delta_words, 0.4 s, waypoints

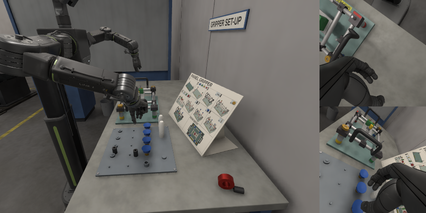R -102 329 574, 0 100 2, 27 -2 96, 30, tips 12 18 105, 20 61 105, 5 61 105, -8 34 56, -18 33 50. L -197 274 1363, 15 69 71, -6 -71 71, 32, tips 12 -17 104, 20 -61 106, 5 -62 105, -8 -34 55, -18 -33 50. Base. Camera 477, 0 43 90, 100 1 0

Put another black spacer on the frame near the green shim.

R left 6 down 73 near 61 tipnear 1 cw 1 close 1t500500500i500500500m500500500r500500499l500500500 L right 0
